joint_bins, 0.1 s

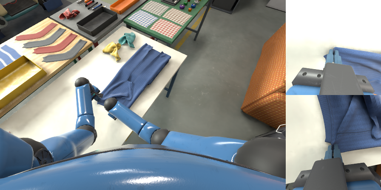R joints -53 21 64 -5 -84 -2, 393 162 817, 9 -2 -100, 82 -57 9, 8. L joints 17 15 75 5 -88 38, 515 330 818, 5 -8 -100, 82 -57 9, 6. Torso joints 759. Base. Head 0 62. Camera 94 0 1666, 47 0 -88, 0 -100 0

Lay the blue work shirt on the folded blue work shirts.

128 127 131 128 126 128 21 128 128 130 128 126 128 19 128 128 128 128 128 128
